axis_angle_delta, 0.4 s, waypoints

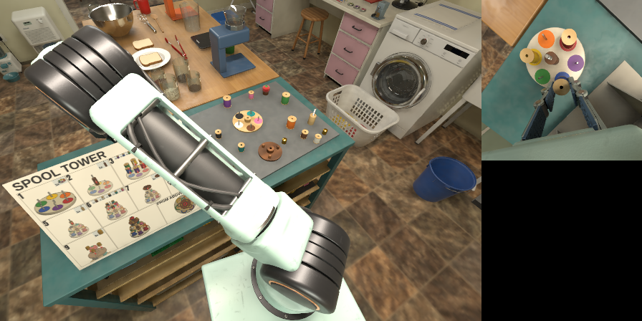R 573 339 105, 16 -7 -98, -36 -93 1, 33. Base. Head -18 54. Camera -11 113 697, 56 -18 -81, -30 -95 0

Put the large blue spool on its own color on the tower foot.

position: 0.0 0.0 -0.6; gripper: 2.7
base: 0.0 0.1 0.0
head: 0.6 -0.2
